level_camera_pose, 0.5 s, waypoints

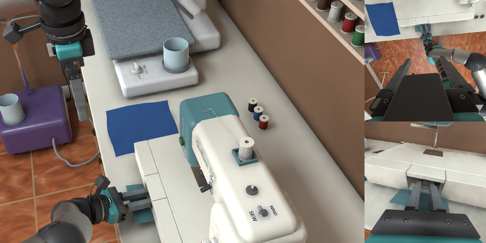R -70 903 671, 85 27 44, 46 1 -89, 19. L -193 539 622, 0 100 0, 29 0 -96, 80. Camera 935, 0 69 72, 100 1 0
R482726418585527544546501411019 L452635406500600500529500404080

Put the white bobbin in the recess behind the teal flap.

R482726417585528544546501411031
